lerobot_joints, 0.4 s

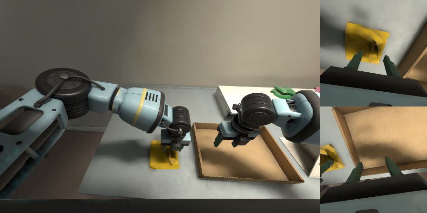R joints 110 62 -99 128 84 -82 66, 380 -268 132, 0 0 -100, -1 -100 0, 64. L joints 113 0 -113 94 -89 70 -86, 390 -55 68, 0 4 -100, 0 -100 -4, 60. Torso joints 454. Base. Head 0 46. Camera 166 0 571, 70 0 -72, 0 -100 0
{"right_j1.pos": 109.6, "right_j2.pos": 62.4, "right_j3.pos": -98.9, "right_j4.pos": 127.5, "right_j5.pos": 83.6, "right_j6.pos": -82.4, "right_j7.pos": 66.3, "right_grip.pos": 59, "left_j1.pos": 113.1, "left_j2.pos": -0.4, "left_j3.pos": -112.5, "left_j4.pos": 94.2, "left_j5.pos": -89.0, "left_j6.pos": 69.8, "left_j7.pos": -86.3, "left_grip.pos": 55, "t1.pos": 454.1, "forward.pos": 0.0, "left.pos": 0.0, "turn_left.pos": 0.0, "pan.pos": -0.1, "tilt.pos": 45.7}

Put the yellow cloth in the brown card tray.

{"right_j1.pos": 109.6, "right_j2.pos": 62.4, "right_j3.pos": -98.9, "right_j4.pos": 127.5, "right_j5.pos": 83.6, "right_j6.pos": -82.4, "right_j7.pos": 66.3, "right_grip.pos": 59, "left_j1.pos": 114.1, "left_j2.pos": 0.6, "left_j3.pos": -110.8, "left_j4.pos": 95.5, "left_j5.pos": -88.5, "left_j6.pos": 69.4, "left_j7.pos": -86.2, "left_grip.pos": 55, "t1.pos": 454.1, "forward.pos": 0.0, "left.pos": 0.1, "turn_left.pos": 0.0, "pan.pos": -0.1, "tilt.pos": 45.7}
